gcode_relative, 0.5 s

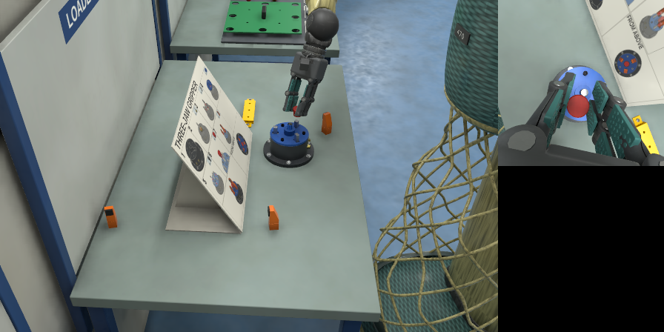R 515 -199 154, 33 32 -89, 68 -73 -1, 28. Base. Camera 821 990 944, -11 -77 -63, -99 15 0

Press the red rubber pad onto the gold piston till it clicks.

G91 G1 X13.2 Y4.3 Z-3.2 A0.0 B0.0 C0.0 S0.4
M100 (base) -0.1 0.0 0.0
